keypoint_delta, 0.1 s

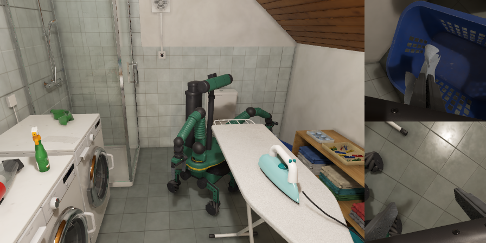R -21 1016 1458, 0 100 0, -63 0 -77, 110. L 962 1070 2279, 37 87 32, -67 49 -56, 3. Base. Camera 1524, 0 38 92, 100 0 0

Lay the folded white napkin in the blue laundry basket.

R500500500500501500500500500 L528513535518488516511490510 B500500500
